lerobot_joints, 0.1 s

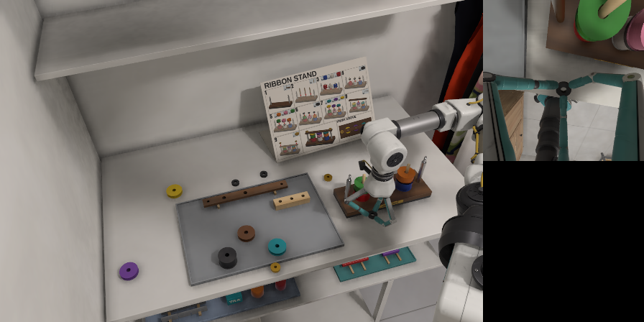R joints 78 88 -70 138 -90 91 22, 310 -295 50, 0 1 -100, -89 -46 0, 22, tips 0 -17 166, 15 9 167, -15 9 167. Torso joints 252. Base. Camera 164 578 1133, 41 -59 -70, -85 -52 -7
{"j1.pos": 78.0, "j2.pos": 87.7, "j3.pos": -69.7, "j4.pos": 137.8, "j5.pos": -89.8, "j6.pos": 91.2, "j7.pos": 22.4, "grip.pos": 13, "thumb_x.pos": 0.0, "thumb_y.pos": -16.8, "thumb_z.pos": 166.3, "index_x.pos": 15.3, "index_y.pos": 8.8, "index_z.pos": 166.6, "middle_x.pos": -15.2, "middle_y.pos": 8.9, "middle_z.pos": 166.9, "t1.pos": 252.3, "forward.pos": 0.0, "left.pos": 0.0, "turn_left.pos": 0.0}

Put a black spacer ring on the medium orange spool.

{"j1.pos": 79.4, "j2.pos": 101.2, "j3.pos": -67.3, "j4.pos": 135.7, "j5.pos": -84.2, "j6.pos": 91.5, "j7.pos": 8.2, "grip.pos": 4, "thumb_x.pos": 0.0, "thumb_y.pos": -11.8, "thumb_z.pos": 164.2, "index_x.pos": 8.4, "index_y.pos": 5.2, "index_z.pos": 163.5, "middle_x.pos": -7.7, "middle_y.pos": 4.5, "middle_z.pos": 163.7, "t1.pos": 252.1, "forward.pos": -0.1, "left.pos": -0.2, "turn_left.pos": 0.0}
